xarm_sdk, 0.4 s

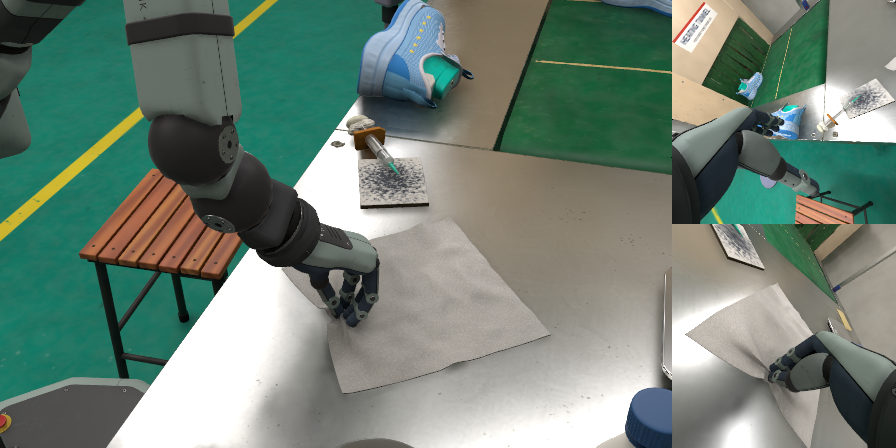R 370 -401 13, 2 -1 -100, 100 -8 2, 0, tips 12 32 105, 18 41 105, 4 40 106, -10 38 103. L 434 -49 236, 0 0 -100, -100 0 0, 81, tips 13 10 103, 18 -89 104, 3 -89 105, -11 -90 102. Camera 130 -946 543, 32 75 -58, 90 -43 -5
right.set_servo_cartesian([370.3, -400.6, 13.3, 178.9, 0.3, 85.2])
right.set_gripper_position(0)
right.move_thumb(12.2, 31.6, 105.1)
right.move_index(18.3, 40.8, 105.1)
right.move_middle(3.6, 39.9, 105.9)
right.move_ring(-10.5, 38.2, 102.5)
left.set_servo_cartesian([433.7, -48.7, 235.5, 179.9, 0.1, -90.0])
left.set_gripper_position(850)
left.move_thumb(12.6, 10.3, 103.3)
left.move_index(17.8, -89.0, 104.3)
left.move_middle(3.4, -89.5, 105.3)
left.move_ring(-10.6, -90.1, 102.1)

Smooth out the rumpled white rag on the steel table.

right.set_servo_cartesian([371.1, -401.9, 23.5, 179.4, 0.2, 85.2])
right.move_thumb(13.2, 45.3, 100.6)
right.move_index(17.0, 33.0, 102.4)
right.move_middle(3.9, 36.0, 104.2)
right.move_ring(-10.4, 38.1, 102.5)
left.set_servo_cartesian([434.1, -49.2, 235.3, 179.9, 0.1, -90.0])
